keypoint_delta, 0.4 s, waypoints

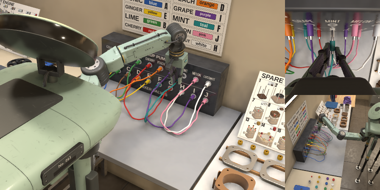R 189 745 1354, 12 97 20, 85 0 -53, 15. Base. Camera 923, 2 52 85, 100 -4 0

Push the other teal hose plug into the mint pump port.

R506500508512500493487500508 B500500500
